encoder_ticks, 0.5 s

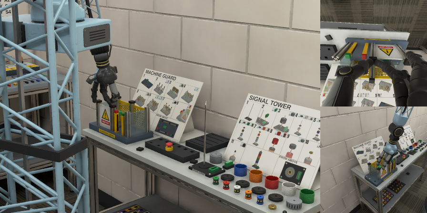R joints -31 69 -8 93 -11 9 -29, 723 259 175, 21 -7 -98, 36 93 1, 2, tips 0 -13 175, 30 95 176, 0 12 178, -30 95 176. Torso joints 850. Camera -1179 -1018 802, 85 45 -28, 47 -88 0
1699,2837,1958,3105,1923,2153,1713,2,0,-13,175,30,95,176,0,12,178,-30,95,176,850

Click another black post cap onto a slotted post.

1703,2836,1961,3106,1922,2154,1711,23,0,-25,176,30,125,157,0,21,178,-30,123,158,850
